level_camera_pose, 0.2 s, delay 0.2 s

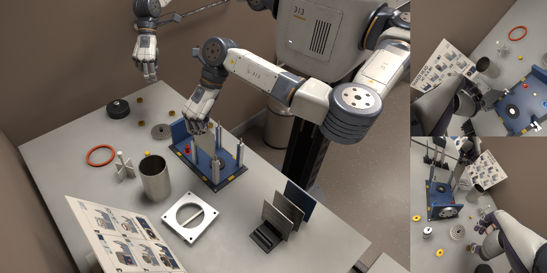R -202 580 879, 0 100 0, -10 0 -100, 28, tips 15 25 124, 23 69 125, 6 68 125, -10 41 66, -21 39 59. L -26 574 597, 21 98 1, 81 -18 56, 0, tips 16 -40 124, 20 -54 123, 5 -52 120, -10 -40 66, -21 -39 59. Base. Camera 1678, -2 71 70, 100 3 0
R450645470500600500490500400028t500500500i500500500m500500500r500500500l500500500 L493644399521598501581482556000t500500500i500500500m500500500r500500500l500500500 B500500500

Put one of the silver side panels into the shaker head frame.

Rm499501500 L493645399t501491497i500505498m500504498
